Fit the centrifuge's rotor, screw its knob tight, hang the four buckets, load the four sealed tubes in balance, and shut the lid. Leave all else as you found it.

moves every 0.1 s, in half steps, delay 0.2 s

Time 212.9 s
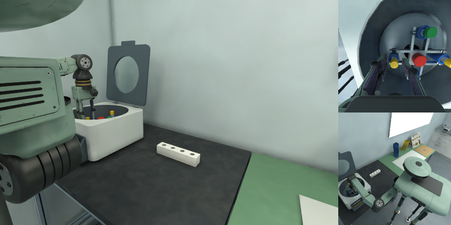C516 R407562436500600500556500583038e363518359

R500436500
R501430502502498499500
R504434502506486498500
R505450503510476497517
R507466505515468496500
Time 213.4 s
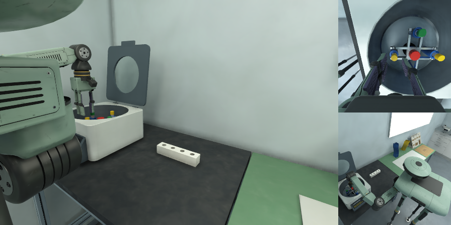C516 R408547436501600502552498585038e365511359

R509476508518464496500
R509482508519464495500
R511484507519466495500
R509482508518464496500
R509482508518464496500e494506492
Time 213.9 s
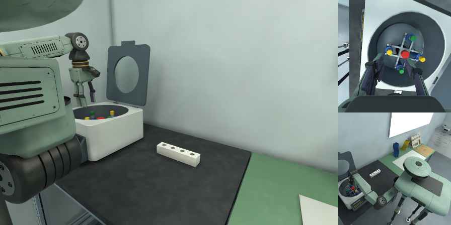C516 R410541438502599516527484595055e364508353

R509482508519466495500e492512493
R508484507519466495500
R509482505518466496500
R509482505518464496500e499498496
R508482507518464494500e497512505
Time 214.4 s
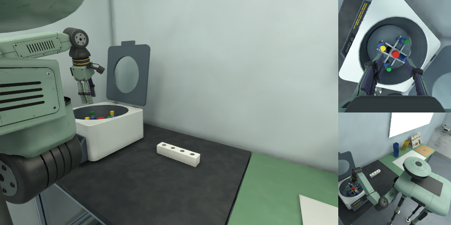C516 R412536440497595532495468595055e364506350

R508484507518464494500e498504501
R508482507518466496500e505486496
R509480505518464496500e504494505
R511480504518466494500e502508516
R512480506518468491500e504504512
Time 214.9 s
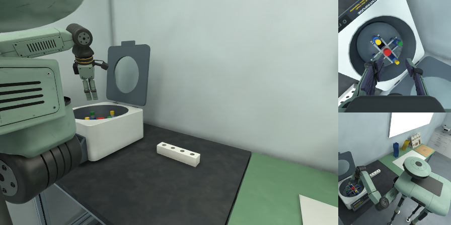C516 R414531441488588546461453580055e364506351

R513476507520468487500e504494502
R515472509520470484500e503492498
R513472507521472481500
R513474507522474480500
R513476507522474480500
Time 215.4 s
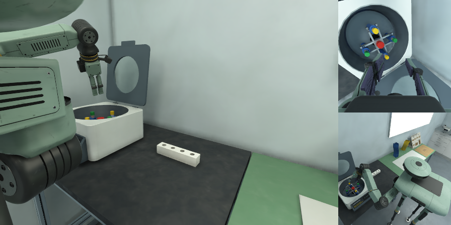C516 R417525443484582555438448559055e365506352

R513478507521474481500
R513476507521472481500e499516518
R513474507521472481500e500522526
R513476507521474478500e502514519
R512476506522474480500
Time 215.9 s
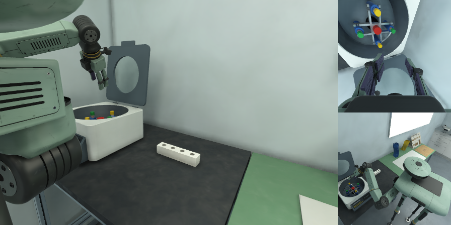C516 R421518445482572567416453528055e365508354

R513474507522472480500
R515474509521472481500
R516474510521472481500
R515474509521474481500e513500526
R515474506522474480500e515514539
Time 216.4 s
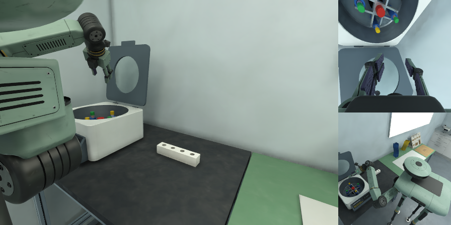C516 R425512447478563575406466501055e367505357

R515476506522474480500e517508535
R513476507521472481500
R512472506521472481500
R513472507522472480500
R516472508521474478500e528492532
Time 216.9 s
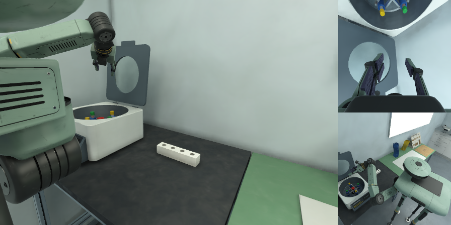C516 R428505449469553579405486472055e372505364

R519470508520476477500e529496536
R521466507520478474500e528494532
R523464510520480474500
R527464514520482471500
R526464517520482471500
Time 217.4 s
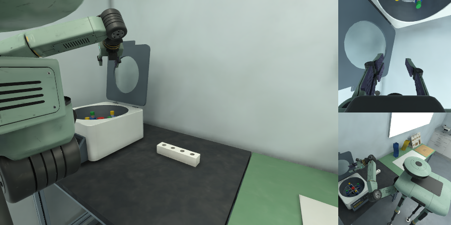C516 R433496451461545581415515450055e379502372

R527464514520482471500
R524462514520484471500
R524460514522484470500
R524460514522484470500
R527460514520484471500
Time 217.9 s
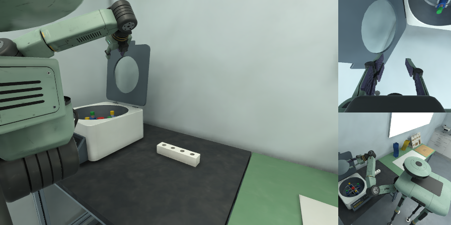C516 R440487455460541582430544444055e387500378

R528460516520482471500
R526466517520482471500
R529466520520484471500
R529468523519486472500
R521478517514490482500
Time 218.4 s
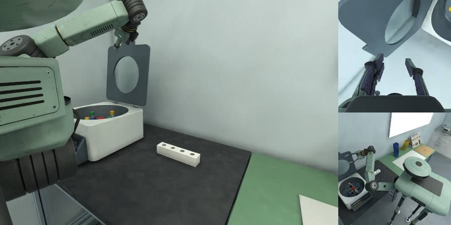C516 R446477459458537583454570445055e397497384

hold
R500500500
hold
R501500502
R506494508
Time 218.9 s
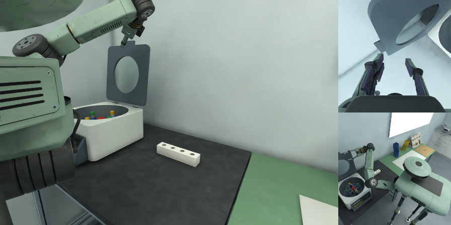C516 R450474462457535583465578448055e401496386

R514488517
R521482529497500502500
R527480537494500505500
R529484540486498511500
R531488539481498518500
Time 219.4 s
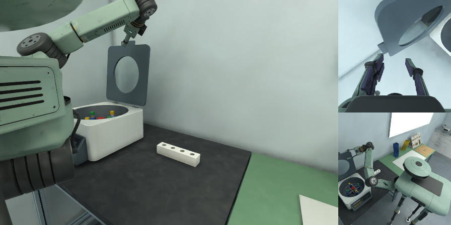C516 R454470467456537582464576446055e408493387

R529490536478498520500e582488517
R525492534478496520500e586502521
R516498536478496520500e579506519
R503500539479498519500e564504513
R481506541481500515500
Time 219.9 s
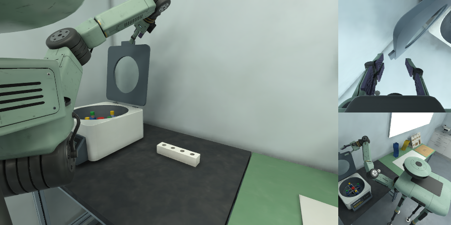C516 R460468476447544573456560433055e429490392

R464510541486500511500
R454512542487502510500
R454514539487502510500
R461512531489500509500
R472508522494500505500
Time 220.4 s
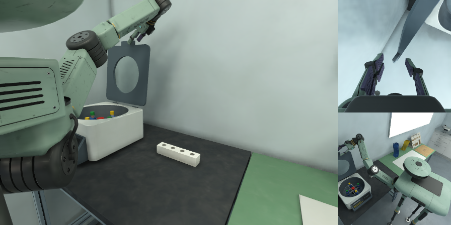C516 R453470487442548566450543425055e436491393

R484504512497500502500
hold
R500500500
hold
R499500498500500500478
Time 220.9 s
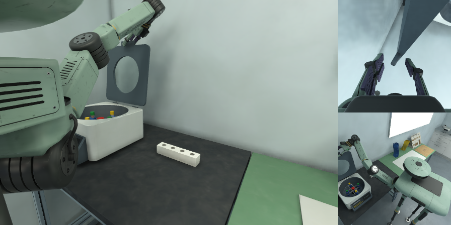C516 R447472491440549563449537422055e437492394

R500502497
R500502497
R498502494
R494500489502500499500
R489498483
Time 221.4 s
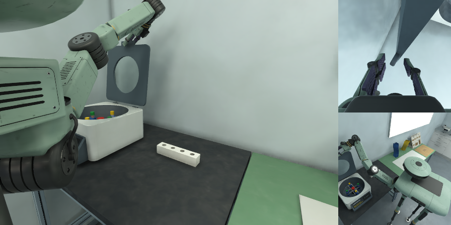C516 R447472490440549563449537422035e435492394

R483496478502500499500
R480496472
R478498469502500499500
R475498466
R475498466502498499495
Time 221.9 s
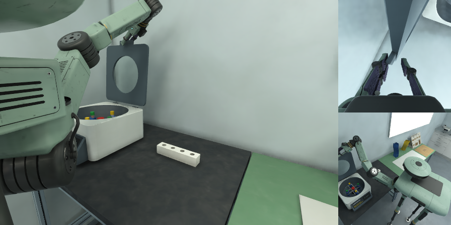C516 R443471484441548565449539424033e425491392

R475500466502498496500
R478502469502500496500
R478504469502500496500
R477506467
R477506465502500496500
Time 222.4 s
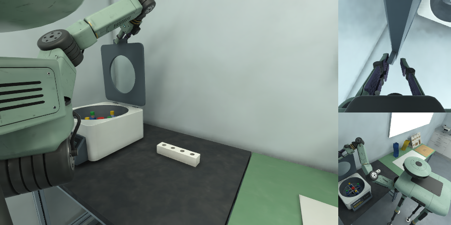C516 R438471476442548566449542425029e413492389

R477508465502500496495
R475512461502500496500
R471516457502500493500e447510478
R470518455502502493500e442506469
R470516455501502492500e447502465
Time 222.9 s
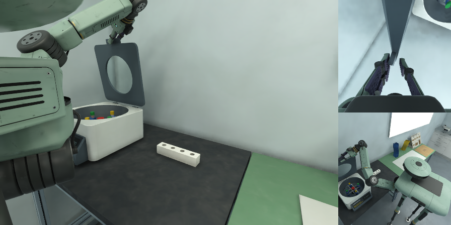C516 R432473466444548568450546426024e401494384

R472514458501502492500e452506469
R477512465502500493500e462508474
R483510475501500494500e474506483
R489504486
hold
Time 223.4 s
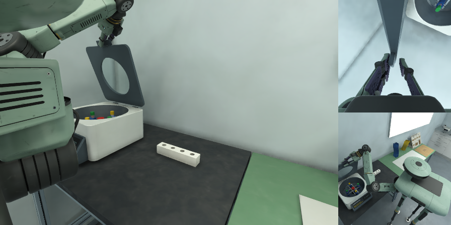C516 R425477456449550570452551429024e389496377

R497500500500500500500
hold
R500500500
hold
R495504491500500497500
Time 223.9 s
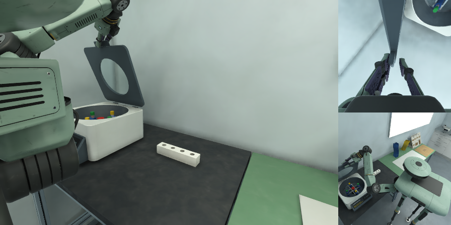C516 R424477455449550570453551429024e388496376

R488510482502502496500
R479516471504504492500e463518479
R473522463504504489500e454524470
R472526458504504489500e449522461
R472528458504504489500e449516451
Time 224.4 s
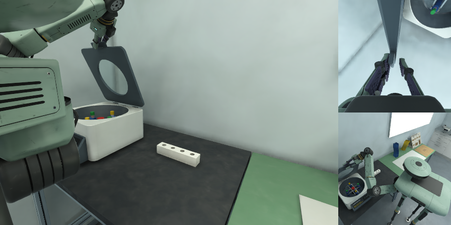C516 R420481448454551573454556431024e381500372

R473530460503506488500e448516444
R475530461502508483500e450522443
R474532464504508482500e450526440
R473532466504510482500e451530434
R473532466504510482500e452536433
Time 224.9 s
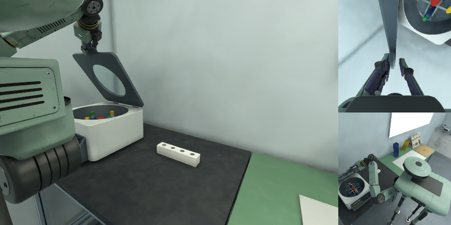C516 R413488439464553577457564436024e368505358

R475534466505510481500e455542434
R478536466506510482500e458556444
R478538466506512482500
R477540467508512481500
R475542469508512481500
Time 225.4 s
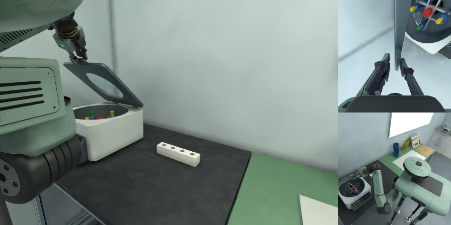C516 R407498429483553583463575445024e356519343

R479540473508510484500
R485534478507510487500
R489530483504508489500
R490524487504506492500
R494514492
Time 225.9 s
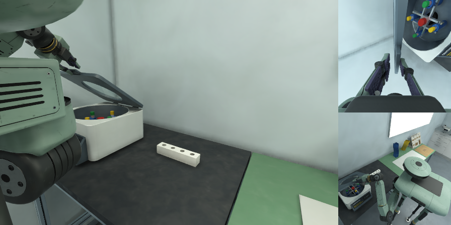C516 R402507423496549587469582453024e351541335

hold
hold
hold
Re503506513
Re506518531
Re508526539
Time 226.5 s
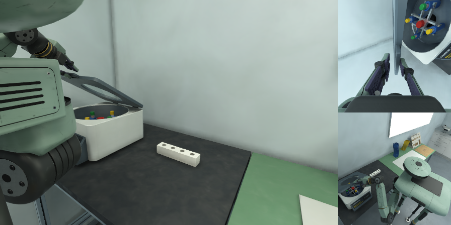C516 R402509422498548588469583454024e351545334

R500502500502502499500e510534538
R498510497502504496500e506540518
R494522492504506492500e505554496
R490530487505508491500e505566481
R489538486507510489500
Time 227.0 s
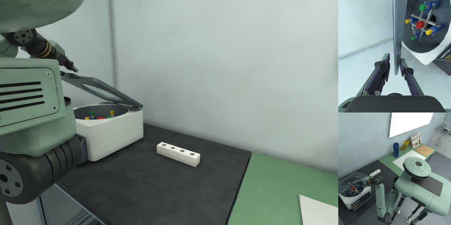C516 R401511421501547588471585456024e353554340

R490538487508510488500
R490538487508510488500
R490538487507510489500
R491540489507510489500
R491540489508510488500
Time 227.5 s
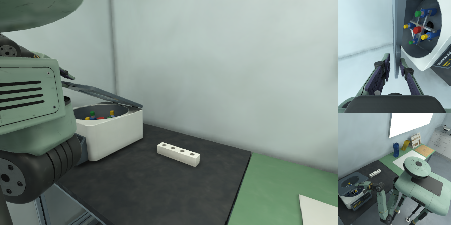C516 R398521417514539591476590464024e357576334

R491538489508510488500
R490540490508510488500
R490540490508510491500
R491542492510510490500
R494542492510510490500
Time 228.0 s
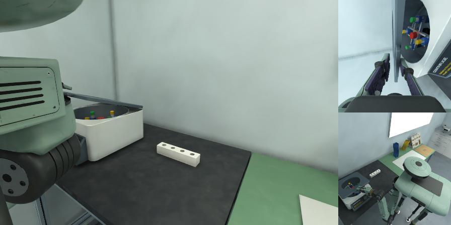C516 R396530415524531592482595473024e368597328

R494542492510510490500
R495540494509508493500
R496534495509506493500
R499526496508506494500
R498522497506504495500
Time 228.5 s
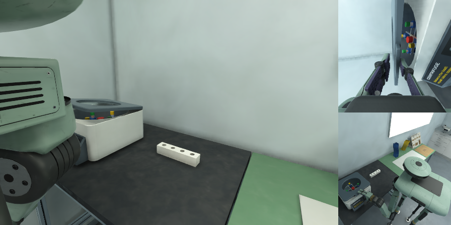C516 R394541413535519592489598484024e384614325

R499516498503502498500
hold
R500502500
hold
hold
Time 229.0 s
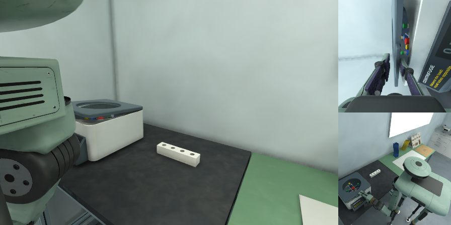C516 R394545412537515592491599487024e390618324

R499508498503502498500
R496518495505504496500
R496522495506504495500
R498520497505502496500
R499518498505502496500
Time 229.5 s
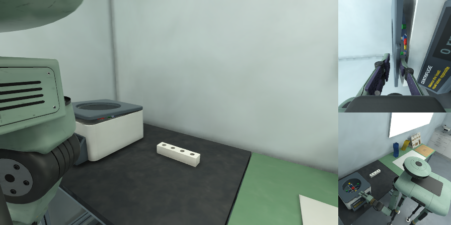C516 R394548412539512591493599490024e395621324

R500518500505502496500
R500518500505504496500
R500516500505504496500
R500512500
R500512500503500498500
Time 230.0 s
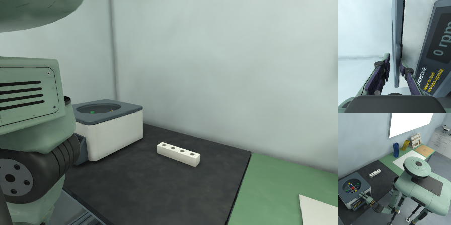C516 R393553411542506591497600494024e403625323

R499512498503502498500
R499510498
R499508498502500499500
R500506500503500500500
R500504500
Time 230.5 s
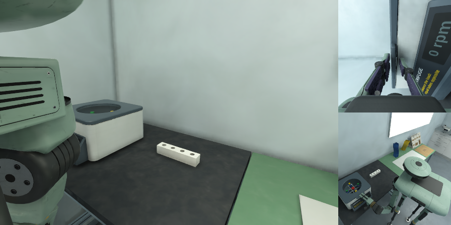C516 R393556411543503590498600497024e407627323

hold
hold
R500502500
R500506500
R498506501
R498508501
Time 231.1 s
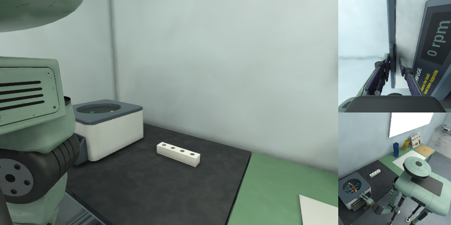C516 R393556411543503590498600498025e409628323

hold
hold
hold
R500496500498500501519
R499488498
R490488490
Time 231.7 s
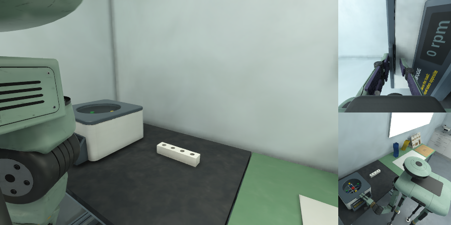C516 R393556411543502590499600498026e409628323

R481492479500500500500
R475496469
R477494465500500500540
R476482460500500500540
R479468463500500500540e459484481
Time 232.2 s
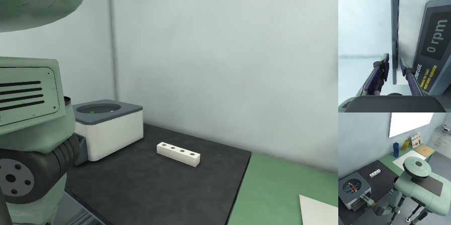C516 R389554405543502590499600498040e406627322

R481450469500500500540e441472483
R485432478500500500540e431464496
R491422489500502500540e429456513
R498422497500500500540e432454523
R500424500500500500536e437454520
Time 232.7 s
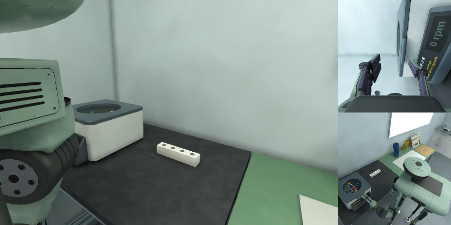C516 R384540398543503590498600497084e391619320

R500430500
R500440500
R502456499
R500476500
R500492500
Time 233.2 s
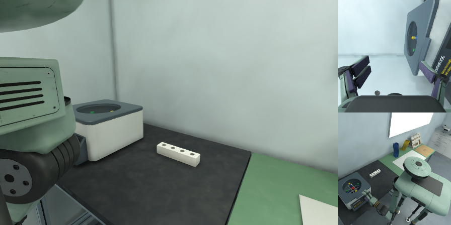C516 R385523398543504590498600497120e377607323

hold
hold
hold
hold
hold
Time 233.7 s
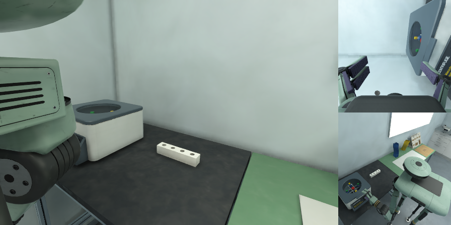C516 R385522398543503590498600497120e376607323

hold
hold
hold
hold
hold
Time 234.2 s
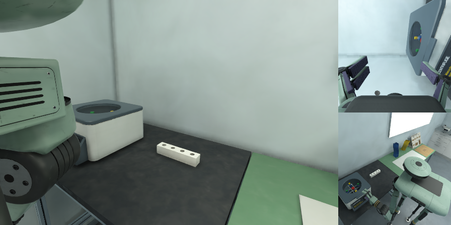C516 R385522398543503590498600497120e376607323

hold
hold
hold
hold
hold
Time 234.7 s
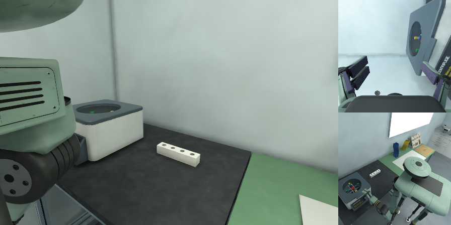C516 R385522398543503590498600497120e376607323

done
